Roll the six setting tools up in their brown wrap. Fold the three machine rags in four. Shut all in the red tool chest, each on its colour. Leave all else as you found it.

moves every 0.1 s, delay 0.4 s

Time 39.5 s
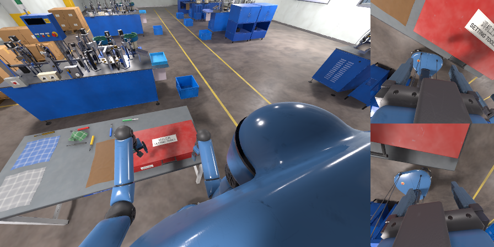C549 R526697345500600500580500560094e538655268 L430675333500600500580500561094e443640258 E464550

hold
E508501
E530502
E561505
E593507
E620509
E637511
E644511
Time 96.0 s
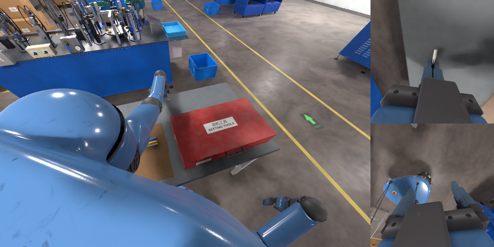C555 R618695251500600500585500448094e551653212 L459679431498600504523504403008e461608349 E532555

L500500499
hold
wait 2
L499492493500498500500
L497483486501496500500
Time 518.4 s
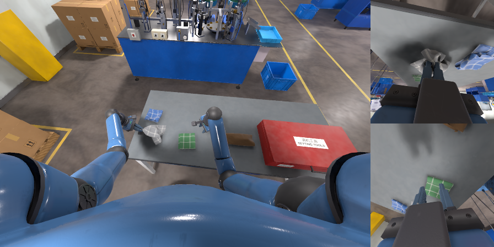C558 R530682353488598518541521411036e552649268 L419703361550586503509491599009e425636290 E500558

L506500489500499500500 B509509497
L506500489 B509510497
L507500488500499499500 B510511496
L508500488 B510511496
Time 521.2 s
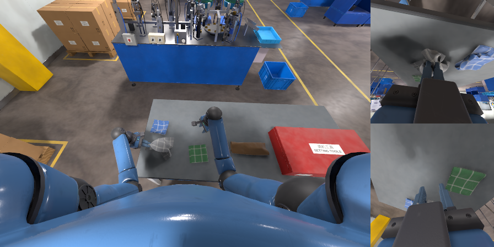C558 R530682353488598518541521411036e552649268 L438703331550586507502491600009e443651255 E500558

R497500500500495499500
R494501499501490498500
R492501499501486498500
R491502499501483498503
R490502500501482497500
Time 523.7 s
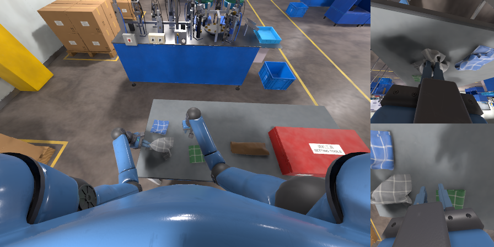C558 R505690352490599510597508522032e543646275 L438704331550586507502491600009e443651255 E500558

R485505497499482498500
R485506497500482498500
R484506498500482498500
R484507497499482498500
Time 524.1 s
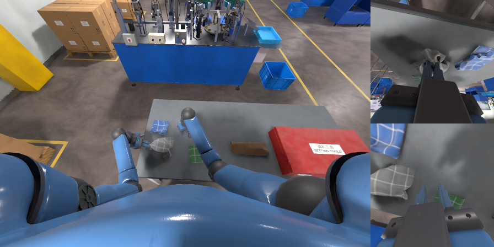C558 R499693352491599506587505549032e540645278 L438704331550586507502491600009e443651255 E500558

R485507497499482499503
R485507497500482499500
R486508497500482498500
R486509498500482498500
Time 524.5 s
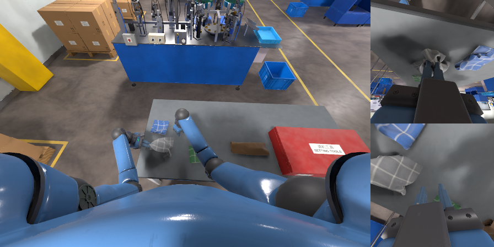C558 R492695351493600503570502571032e536643280 L438704331550586507502491600009e443651255 E500558

R487510498500482498503
R488512497500482498496
R489514497500483499500
R491515498500484499500
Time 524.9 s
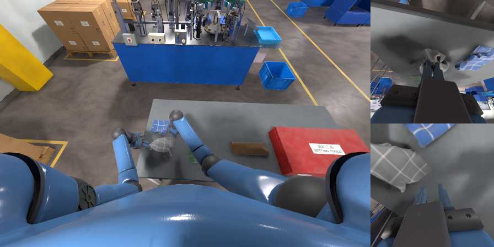C558 R485699349496600501548502588032e532641282 L438704331550586507502491600009e443651255 E500558

R493513498501485499500
R495511498501489499500
R496509498500492499500
hold
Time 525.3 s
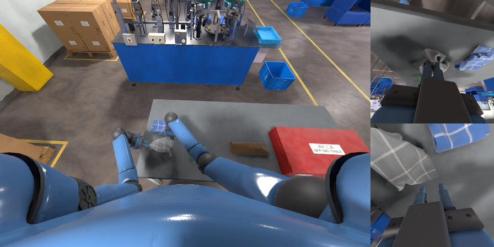C558 R480705348498600500522501598032e528638285 L438704331550586507502491600009e443651255 E500558

hold
R500500500
hold
R500500500
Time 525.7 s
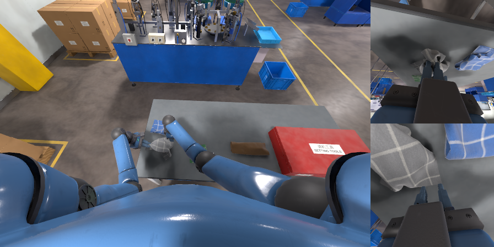C558 R477710348500600500504500600031e525637286 L438704331550586507502491600009e443651255 E500558

R499502500
R499506500
R499509500
R498511500
R498511500501500500500
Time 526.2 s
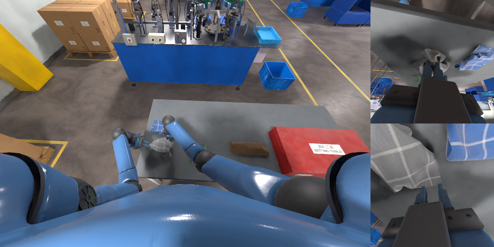C558 R477710348500600500503500600031e525636286 L438704331550586507502491600009e443651255 E500558

R499510501
R499508501
R499505500
R499502500
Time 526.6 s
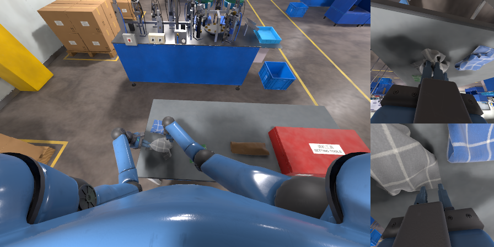C558 R476714348500600500503500600031e523635287 L438704331550586507502491600009e443651255 E500558

hold
R500500500
hold
hold
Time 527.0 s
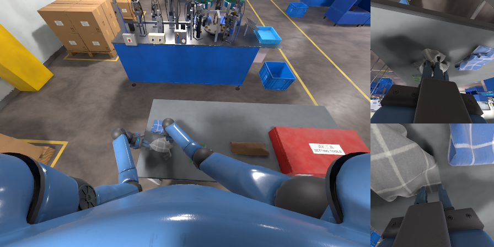C558 R476718348500600501503499600031e522634288 L438704331550586507502491600009e443651255 E500558

hold
R500501500
R500503500
R500503500
R500502500
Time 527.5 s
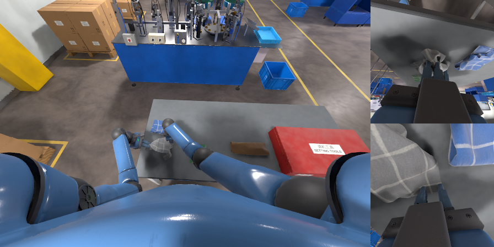C558 R476718348500600501503499600031e522634288 L438704331550586507502491600009e443651255 E500558

R500503499
hold
hold
R500503500500500500496
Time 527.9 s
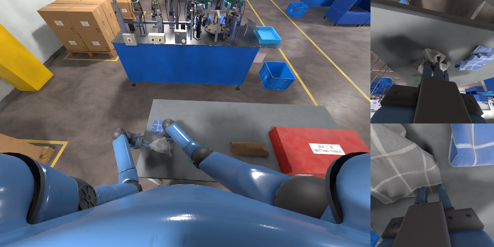C558 R476719348500600501503499600031e522633289 L438704331550586507502491600009e443651255 E500558

hold
hold
hold
R500502499500500500496
hold
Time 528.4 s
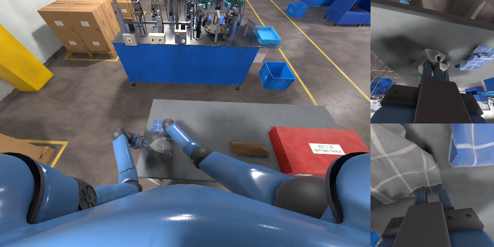C558 R475719349500600501503499600031e521633289 L438704331550586507502491600009e443651255 E500558

R500503499
hold
R500503499500500500496
hold
